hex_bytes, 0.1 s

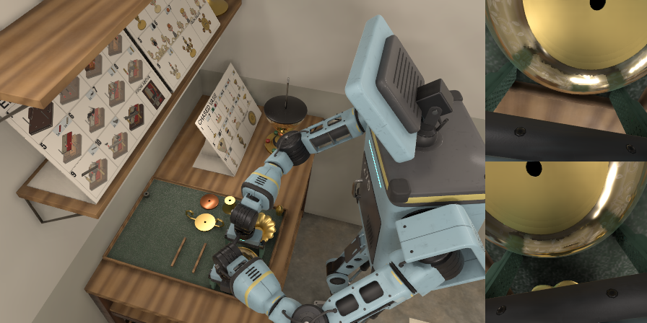R -5 1253 717, 0 100 1, -95 0 31, 110. L -53 1253 568, 0 100 -1, 95 -1 -31, 109. Base. Camera 1274, -1 74 67, 100 1 0

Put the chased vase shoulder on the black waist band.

8007FB80480080080000F8027FF80D800800800014800800800
